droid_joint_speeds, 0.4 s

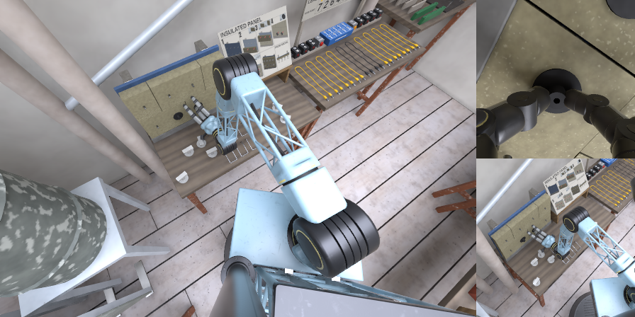R joints -34 80 5 101 -6 -91 -35, 681 521 119, 75 67 2, -35 37 86, 12, tips 0 -17 174, 30 94 176, 0 18 177, -30 94 176. Torso joints 636. Base. Camera -2 210 1015, 41 6 -91, 14 -99 0

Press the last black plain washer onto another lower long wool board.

[0.01, -0.01, 0.00, 0.09, -0.01, -0.08, 0.00, 0.91, 0.000, -0.048, 0.019, 0.000, 0.000, 0.000, 0.000, 0.081, 0.037, 0.000, 0.000, 0.000, 0.000, 0.000, 0.000, 0.000]
